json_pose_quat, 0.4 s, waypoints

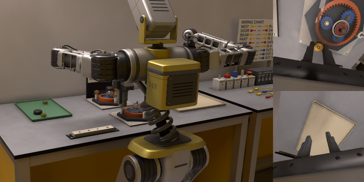R 318 -394 1022, 0 0 -100, 79 61 0, 40. L 326 -21 919, 0 0 -100, -100 -7 0, 24. Base. Camera -1112 825 1409, 82 -52 -25, -53 -85 4
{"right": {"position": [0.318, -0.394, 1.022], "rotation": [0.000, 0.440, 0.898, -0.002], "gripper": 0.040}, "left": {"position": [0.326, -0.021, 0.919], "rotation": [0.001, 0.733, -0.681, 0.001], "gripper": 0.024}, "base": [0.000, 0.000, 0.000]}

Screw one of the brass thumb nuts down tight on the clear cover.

{"right": {"position": [0.319, -0.394, 1.022]}, "left": {"position": [0.326, -0.020, 0.920], "gripper": 0.039}}
